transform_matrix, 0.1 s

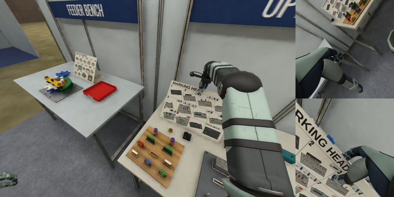R 613 -488 246, -14 13 -98, 69 -69 -19, 50, tips 12 8 104, 20 71 105, 5 71 105, -8 34 56. L 320 476 181, 0 0 -100, -57 82 0, 81, tips 13 10 103, 18 -89 104, 3 -90 105, -11 -90 102. Base. Head -13 40. Camera 137 -19 670, 74 -18 -65, -23 -97 0
right matrix: 0.706 0.694 -0.138 0.613 0.708 -0.693 0.135 -0.488 -0.002 -0.193 -0.981 0.246; gripper: 0.050; thumb: 0.012 0.008 0.104; index: 0.020 0.071 0.105; middle: 0.005 0.071 0.105; ring: -0.008 0.034 0.056
left matrix: -0.818 -0.575 -0.002 0.320 -0.575 0.818 -0.005 0.476 0.004 -0.003 -1.000 0.181; gripper: 0.081; thumb: 0.013 0.010 0.103; index: 0.018 -0.089 0.104; middle: 0.003 -0.090 0.105; ring: -0.011 -0.090 0.102
base: 0.000 0.000 0.000
head: -0.234 0.701

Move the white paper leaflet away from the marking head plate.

right matrix: 0.706 0.694 -0.138 0.613 0.708 -0.693 0.136 -0.488 -0.002 -0.194 -0.981 0.246; gripper: 0.046; thumb: 0.012 0.011 0.104; index: 0.020 0.068 0.105; middle: 0.005 0.068 0.105
left matrix: -0.818 -0.575 -0.002 0.320 -0.575 0.818 -0.005 0.477 0.004 -0.003 -1.000 0.181
